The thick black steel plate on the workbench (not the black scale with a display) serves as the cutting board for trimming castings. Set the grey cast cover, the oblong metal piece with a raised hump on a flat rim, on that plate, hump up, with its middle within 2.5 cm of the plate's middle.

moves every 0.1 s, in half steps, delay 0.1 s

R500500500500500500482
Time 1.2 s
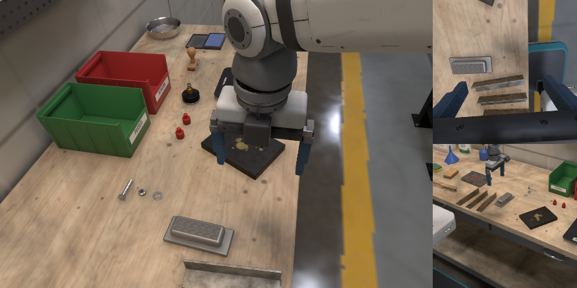C546 R510592327500600500597500476110e564510256

R490508500500492500500
R477524499500480500500
R468534500500470500500
R466536500500466500500
R468532500500464500500
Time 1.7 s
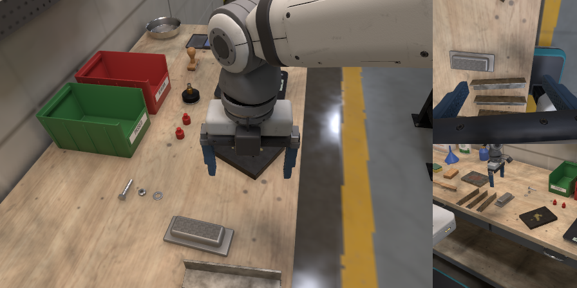C546 R505598327500600500600500492103e561511258

R472530498500464500500
R473530499500464500500
R476530500500464500500
R477530502501464502500
R478528500501464502500
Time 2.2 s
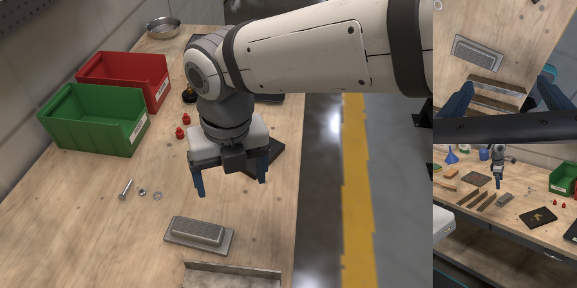C546 R497606327501600500597499525092e555513262

R480528499500464500500
R478528500500464500500
R480530499500464500500
R482530498500464500500
R482530498500464500500
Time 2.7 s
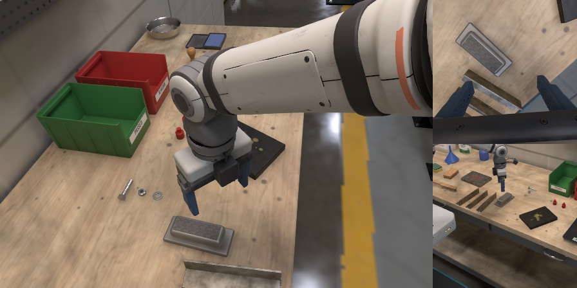C546 R492614327500600500583500555092e550516265

R483530500500464500500
R483532500500464500500
R483534500500464500500
R483536500500464500500
R483538500500464500500
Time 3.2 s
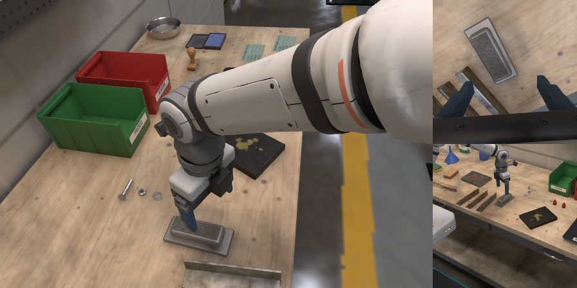C546 R487622327500600500560500580092e545519269

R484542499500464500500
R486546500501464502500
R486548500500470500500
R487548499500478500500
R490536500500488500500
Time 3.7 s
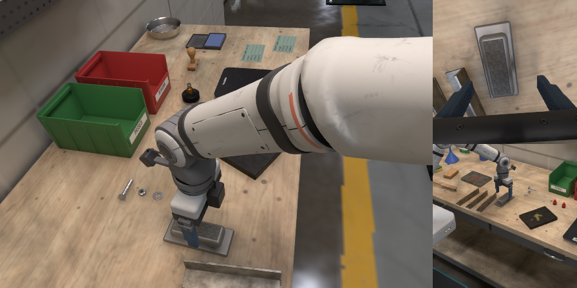C546 R483634327501600500533500594092e539524273

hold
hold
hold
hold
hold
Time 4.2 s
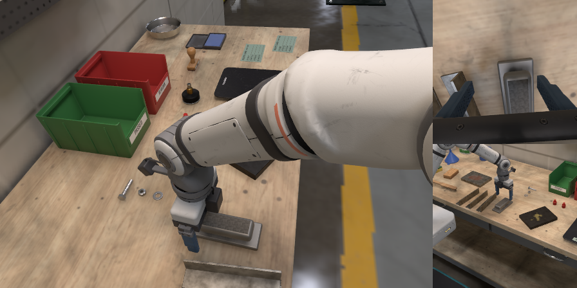C546 R482638327501600500530500595092e537526275

hold
R517494503500498500500
R533490506
R547490508500496500500
R551498511500494500478
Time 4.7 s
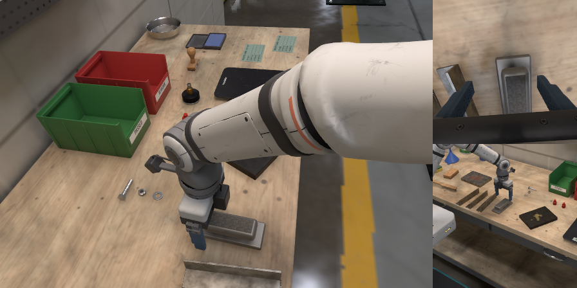C546 R487636327500600500529500596092e539524274

R539516507
R522534504
R507538500
R501530502
hold
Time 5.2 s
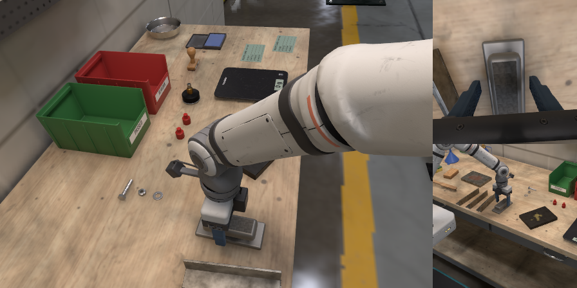C546 R494642329500600500527500596070e542524276

R500506500
R500500500
R500500500500500500460
R500498500500500500460
R500500500500500500460
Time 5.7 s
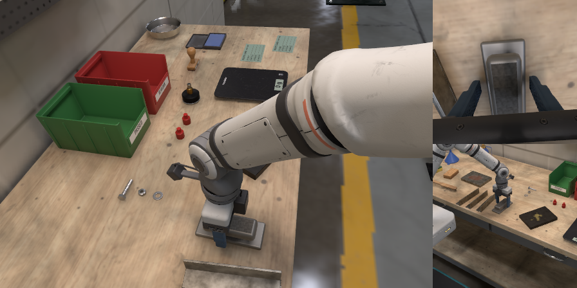C546 R494644329500600500527500596070e541525277

R500500500500500500460
R502500499500500500460
R500500500500500500460
R500500500500500500490
R500500500500500500490
R500492500500500500490
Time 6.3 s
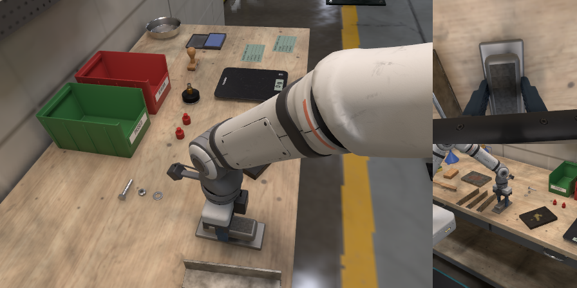C546 R494644329500600500527500596044e541525277

R500476500
R500458500
R500444500
R500438500
R500444500
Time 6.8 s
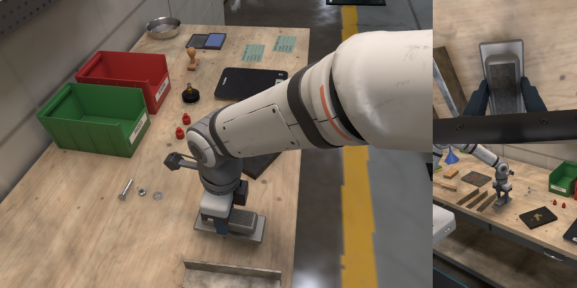C546 R494635329500600500527500596044e543522274

R500460500
R500482500
R500494500
hold
hold
R505496521500504500500
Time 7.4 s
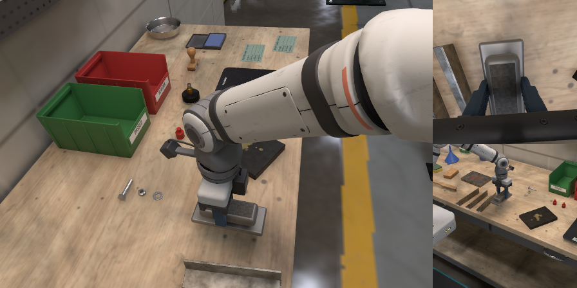C546 R494629329500600500527500596044e546520271

R508496543500508500500
R512496567500512500500
R513496579500516500500
R518496592500520500500
R520496603500524500500
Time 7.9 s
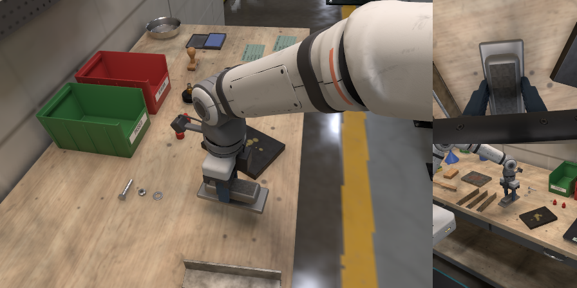C546 R497628344500600500537500593044e545523278

R519496608500528500500
R519496608502528499500
R521496607502528499500
R521498607501526502500
R519510597501522502500
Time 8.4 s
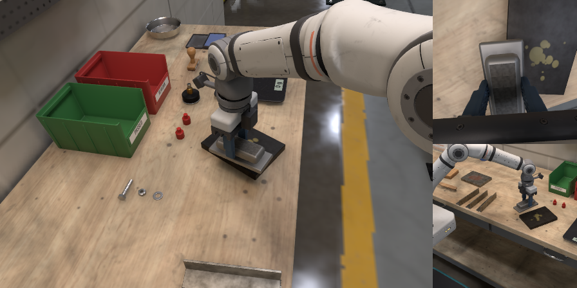C546 R502628372500600499558500581044e545535295

R516524582502516499500
R511536554502510499500
R505542528
R502536510
R500526503
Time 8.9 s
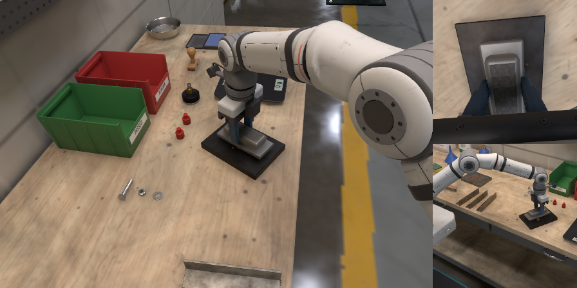C546 R506636388500600500567500575044e544549308

hold
R500500497
hold
R500502497500502500500
hold
hold
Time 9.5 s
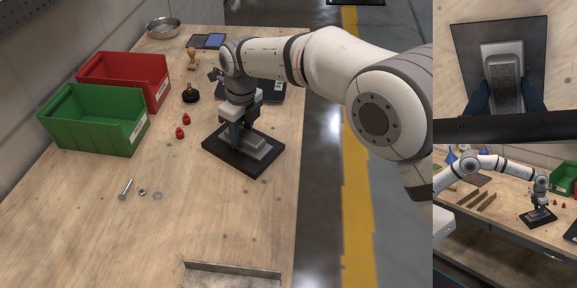C546 R506639388500600500567500574044e544551309

R500504500500500500518
hold
hold
hold
hold
hold
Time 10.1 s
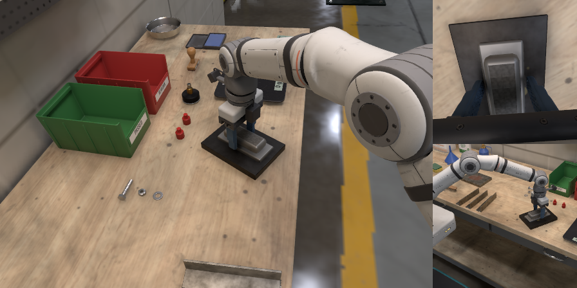C546 R506639388500600500567500574062e544551309

R500496500500500500540
R500478500500500500540
R500458500500500500540
R504438495
R510428490
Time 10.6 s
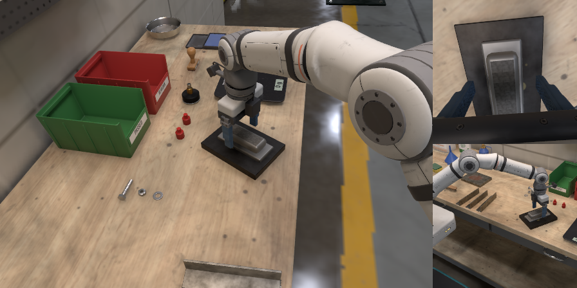C546 R506634388500600500567500574093e544550308

R520424483
R526428477
R526442477
R521458481
R512478489
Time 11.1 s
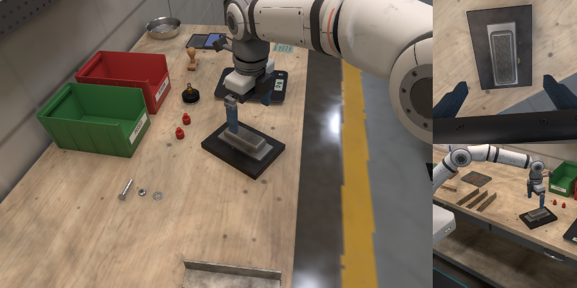C546 R511616383500600500567500574110e549539301

R505492497
hold
R500500500
hold
hold
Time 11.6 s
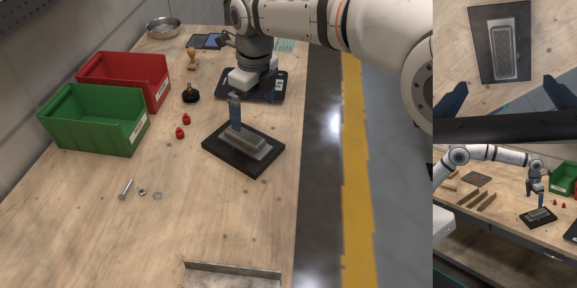C546 R512614382500600500567500574110e550537300

hold
hold
hold
hold
hold
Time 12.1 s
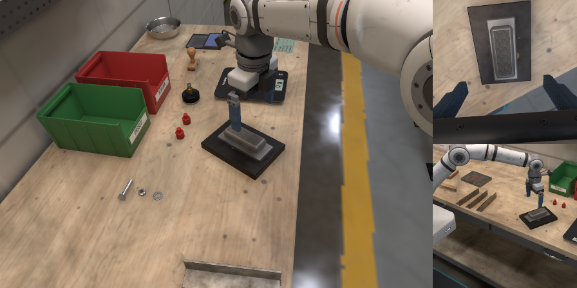C546 R512614382500600500567500574110e550537300

done
